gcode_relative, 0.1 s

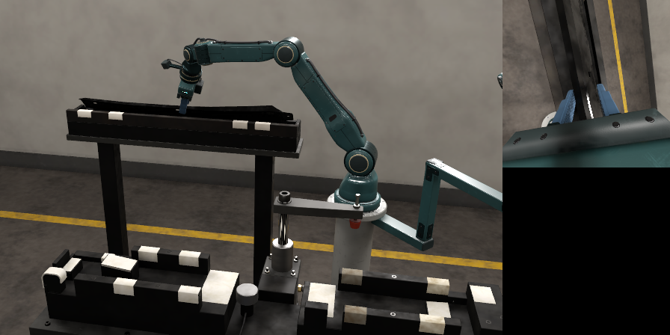R 281 -543 62, -6 -47 -88, -63 -67 40, 40. Camera 1132 1075 622, -52 -75 -40, -82 57 1

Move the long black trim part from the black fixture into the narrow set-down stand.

G91 G1 X0.5 Y-0.9 Z-4.4 A0.5 B-0.6 C0.0 S40.1
